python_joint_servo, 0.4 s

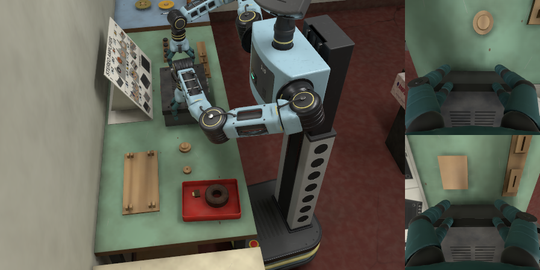R joints 76 111 -91 120 87 -75 -161, 296 -488 923, 0 -1 -100, -99 16 0, 75, tips 18 -46 131, 19 46 131, -19 47 131, -19 -46 132. L joints 71 -15 -86 75 70 -95 -100, 349 -167 918, 0 1 -100, 99 -16 0, 76, tips 19 46 131, 19 -46 131, -19 -46 131, -19 46 131. Torso joints 720. Base. Camera 561 986 2030, -16 -67 -73, -96 27 -4
right.servo_j([1.319, 1.935, -1.589, 2.091, 1.512, -1.310, -2.812])
right.gripper.move(0.075)
right.move_thumb(0.018, -0.046, 0.131)
right.move_index(0.019, 0.046, 0.131)
right.move_middle(-0.019, 0.047, 0.131)
right.move_ring(-0.019, -0.046, 0.132)
left.servo_j([1.242, -0.267, -1.494, 1.310, 1.218, -1.654, -1.753])
left.gripper.move(0.076)
left.move_thumb(0.019, 0.046, 0.131)
left.move_index(0.019, -0.046, 0.131)
left.move_middle(-0.019, -0.046, 0.131)
left.move_ring(-0.019, 0.046, 0.131)
torso.move(0.720)
base.move(0.000, 0.000, 0.000)

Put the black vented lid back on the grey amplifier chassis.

right.servo_j([1.317, 1.928, -1.592, 2.093, 1.516, -1.303, -2.809])
right.gripper.move(0.076)
right.move_middle(-0.019, 0.049, 0.131)
right.move_ring(-0.019, -0.046, 0.131)
left.servo_j([1.233, -0.284, -1.503, 1.287, 1.209, -1.634, -1.756])
left.gripper.move(0.075)
left.move_thumb(0.019, 0.046, 0.130)
left.move_middle(-0.019, -0.046, 0.132)
left.move_ring(-0.019, 0.048, 0.132)
